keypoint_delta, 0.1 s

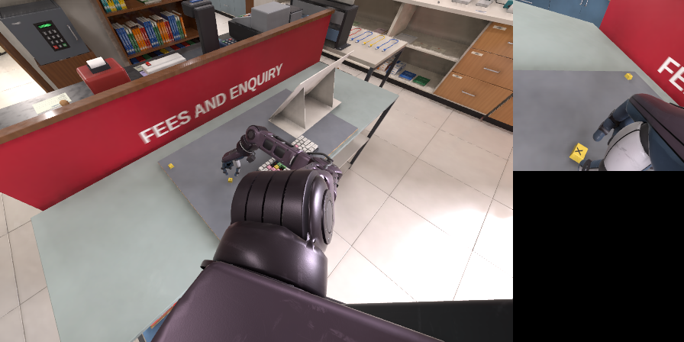R -102 621 432, -4 96 -26, -99 0 15, 14, tips 13 21 105, 12 58 105, 6 37 62, -9 34 56, -18 33 50. Base. Head -72 54. Camera 675, 0 81 58, 100 0 0

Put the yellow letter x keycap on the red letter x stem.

R498511498495500500504500499t500500500i500500500m500500499r500500500l500500500 B500500500
